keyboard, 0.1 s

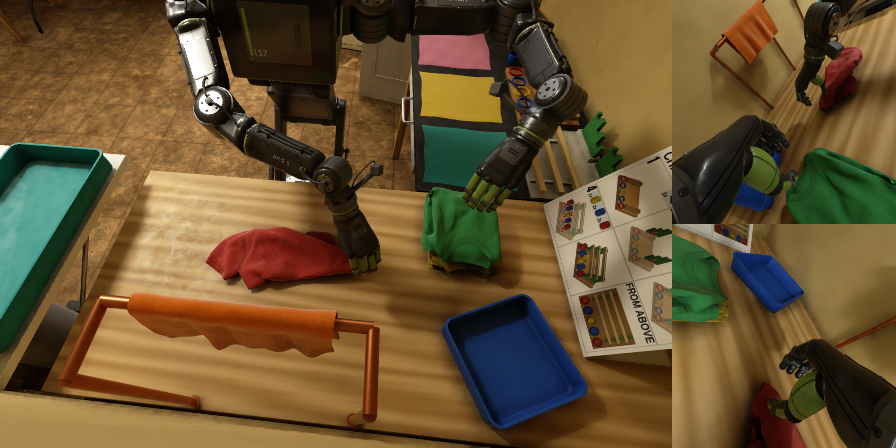R 64 724 353, 0 100 0, 54 0 -84, 46, tips 15 16 124, 21 77 125, 4 77 125, -13 77 121, -28 79 109. L 303 582 428, -7 100 -6, 71 9 70, 35, tips 15 -22 124, 21 -72 125, 4 -72 125, -13 -72 122, -28 -75 109. Base. Camera 812, 0 86 52, 100 0 0

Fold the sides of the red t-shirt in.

R> r1 x1
